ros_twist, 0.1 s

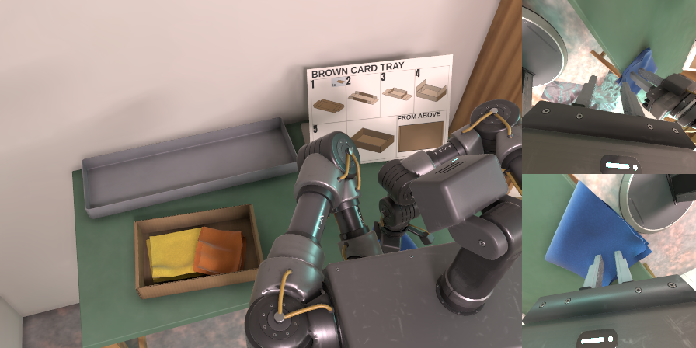R 382 -88 16, 0 0 -100, -92 40 0, 22. L 293 16 64, 35 -42 -83, 60 -58 55, 43. Base. Camera -204 322 1203, 60 -9 -79, -18 -98 -2

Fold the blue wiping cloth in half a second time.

right_twist: {linear: {x: -0.002, y: -0.004, z: -0.001}, angular: {x: 0.01, y: 0.04, z: -0.20}}
right_gripper: {position: 0.022}
left_twist: {linear: {x: 0.000, y: 0.000, z: 0.000}, angular: {x: 0.00, y: 0.00, z: 0.00}}
left_gripper: {position: 0.043}
cmd_vel: {linear: {x: 0.000, y: 0.000}, angular: {z: 0.00}}
